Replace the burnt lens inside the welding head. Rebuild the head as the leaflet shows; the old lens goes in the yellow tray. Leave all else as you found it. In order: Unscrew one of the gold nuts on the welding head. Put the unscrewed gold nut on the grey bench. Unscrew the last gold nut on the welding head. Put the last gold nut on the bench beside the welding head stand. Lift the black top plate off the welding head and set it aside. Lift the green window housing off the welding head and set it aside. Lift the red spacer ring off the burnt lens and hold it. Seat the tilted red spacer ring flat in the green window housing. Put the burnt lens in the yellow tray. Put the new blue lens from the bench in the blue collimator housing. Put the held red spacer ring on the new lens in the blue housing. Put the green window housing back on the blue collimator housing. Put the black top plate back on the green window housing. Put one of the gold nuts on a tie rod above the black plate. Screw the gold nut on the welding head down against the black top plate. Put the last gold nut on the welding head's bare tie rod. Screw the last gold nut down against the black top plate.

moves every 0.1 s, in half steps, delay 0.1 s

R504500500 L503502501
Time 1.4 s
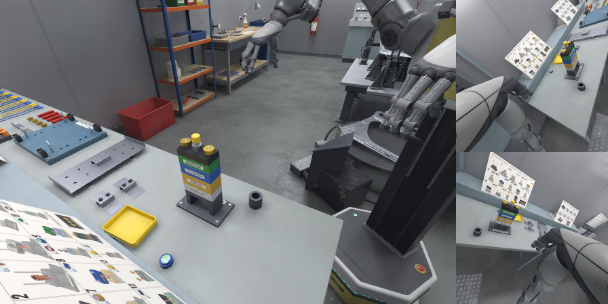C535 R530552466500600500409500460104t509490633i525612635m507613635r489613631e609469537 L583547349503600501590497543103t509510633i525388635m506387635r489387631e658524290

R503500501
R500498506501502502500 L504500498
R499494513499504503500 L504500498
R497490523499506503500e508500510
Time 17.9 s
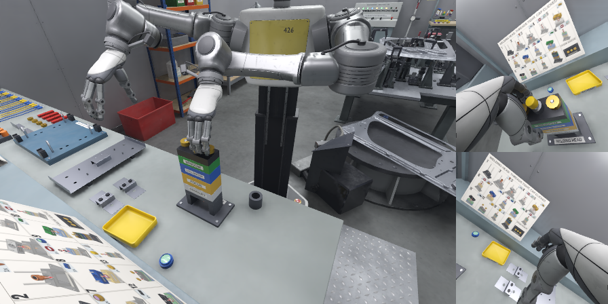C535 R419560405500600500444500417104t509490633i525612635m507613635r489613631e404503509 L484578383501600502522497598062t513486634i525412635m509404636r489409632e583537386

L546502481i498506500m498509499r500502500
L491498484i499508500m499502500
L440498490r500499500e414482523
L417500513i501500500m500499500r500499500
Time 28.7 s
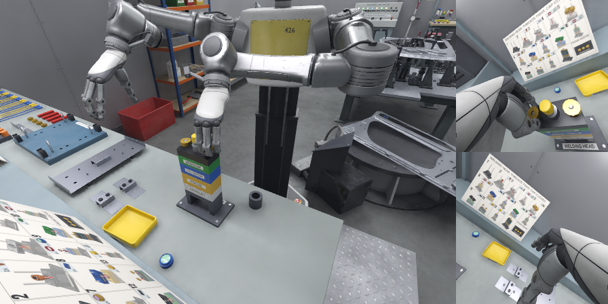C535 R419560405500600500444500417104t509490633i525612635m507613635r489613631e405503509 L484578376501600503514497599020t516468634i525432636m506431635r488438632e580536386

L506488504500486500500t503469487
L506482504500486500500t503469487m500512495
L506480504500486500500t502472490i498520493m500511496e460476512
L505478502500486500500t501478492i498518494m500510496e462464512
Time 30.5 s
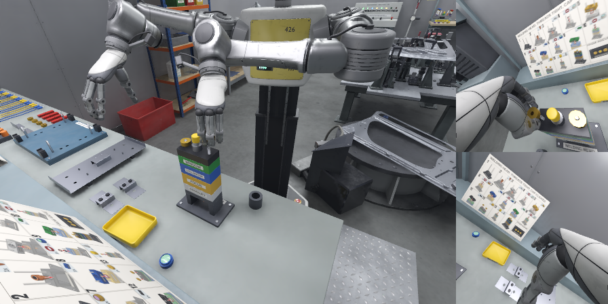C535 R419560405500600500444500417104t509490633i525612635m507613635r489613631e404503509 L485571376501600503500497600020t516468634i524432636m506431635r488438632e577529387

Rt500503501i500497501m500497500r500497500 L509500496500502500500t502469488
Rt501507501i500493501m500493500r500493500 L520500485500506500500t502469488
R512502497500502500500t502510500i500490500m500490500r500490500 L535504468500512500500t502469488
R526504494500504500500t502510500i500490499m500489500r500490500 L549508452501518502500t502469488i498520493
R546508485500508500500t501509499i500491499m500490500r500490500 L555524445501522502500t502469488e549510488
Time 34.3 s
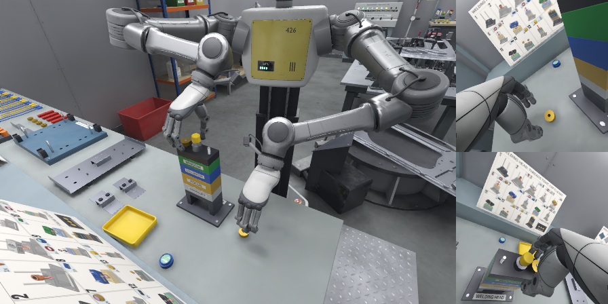C535 R469579390500600499419500441057t513514634i525587635m506587635r489588631e420516458 L513615353502600502553497585055t513485634i525414636m507412636r488416632e619549384

R526500515 L560420488e534442494
R548500474 L559418491e526440496
R556500447i501498500 L551414498e525436498
R550500443i502491500 L540412507e512436497
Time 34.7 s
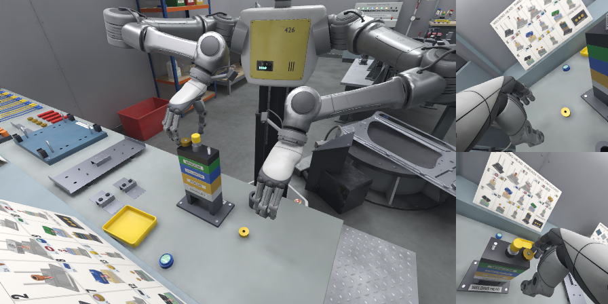C535 R472579391500600499419500442062t513514634i524594635m505591636r489588631e424516452 L524597351502600502553497585067t512490634i525407636m506407636r488407632e631536385

R537500448m502493499 L530408516e503436497
R506500474i500499500m501496499 L522408521
R464498513i499501500m500499500r501495500 L515412522
R444502549r500499500 L510430520
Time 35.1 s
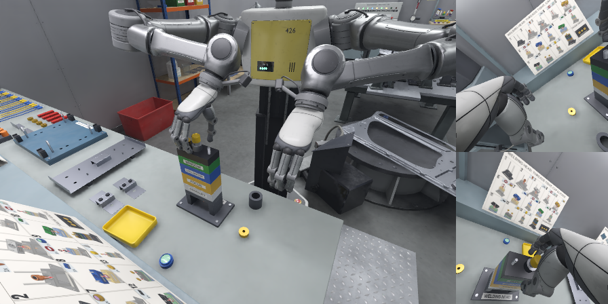C535 R476578383500600500419500441057t513514634i525587635m507587635r489589631e425517450 L530577354502600502553497585067t512491634i525407636m507407636r488407632e636523386

R454502573i500501500 L505450513
R487502557 L506472508
R522502517e492494512
R546500475
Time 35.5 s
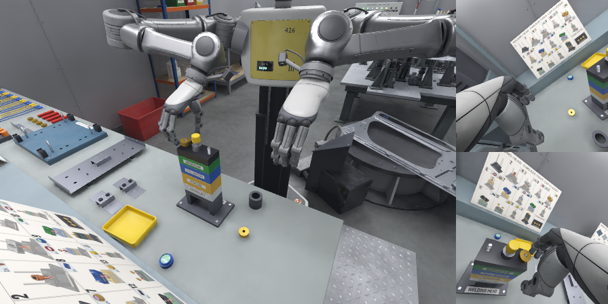C535 R468579395501600499419500441057t513514634i525588635m506587635r489588631e420516458 L530567357502600502553497585067t512491634i525407636m507407636r488407632e638519387

R557500448
R552500442i501492500
R540500449
R507500475i500499500
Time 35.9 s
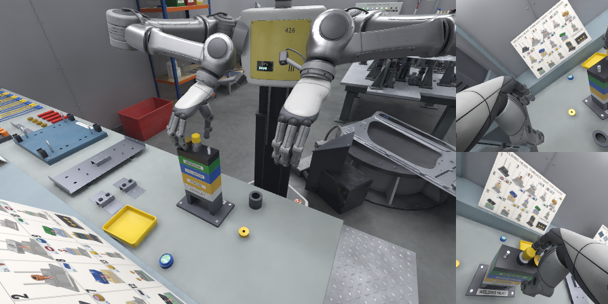C535 R476579385500600500419500442058t513514634i525587635m506589635r487593632e428517447 L530568356502600503553496585067t512491634i525407636m507407636r488407632e638519387

R463500515r501495500
R443500552i500501500r500499500
R453500574e440494581
R487500557r500501500e462490555
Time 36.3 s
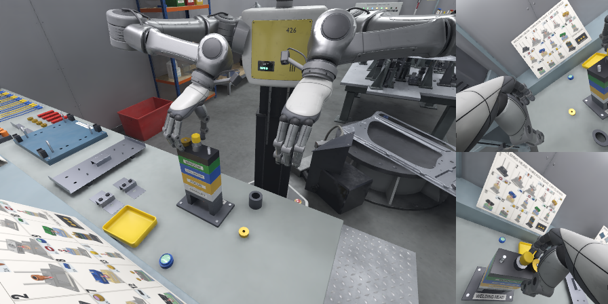C535 R469579390500600499419500441057t513514634i525587635m506587635r489588631e419516458 L531567356502600502553497585067t512491634i525407636m507407636r488407632e637519386

R524502516
R548500474
R556500447
R552500442i502492500
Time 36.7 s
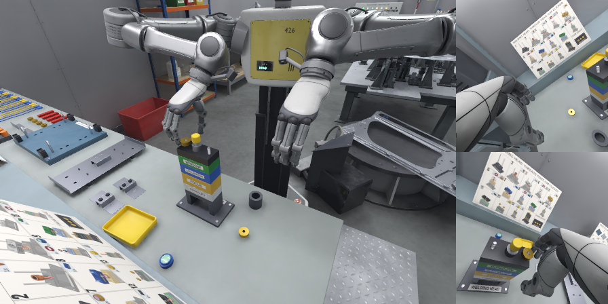C535 R472579392500600499419500442062t513514634i524594635m505590636r489588631e424516452 L530567356502600502553497585067t512491634i525407636m507407636r488407632e638519387

R539498447i500495500
R507498475i500499500m501495499
R465500515m500499500r501495500
R444502549r500499500e438494575
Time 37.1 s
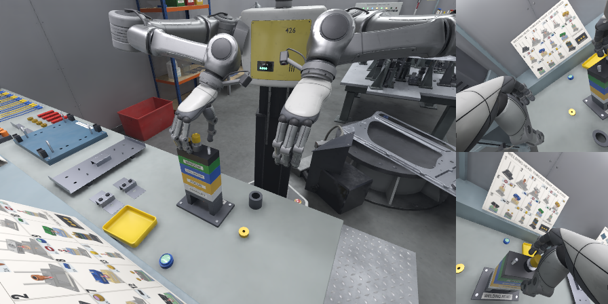C535 R476578383500600500419500441056t513514634i525587635m507587635r489589631e425517450 L531567356502600503553497585067t512491634i525407636m507407636r488407632e638519387

R454502573m500501500
R487500557
R523500514
R548500474
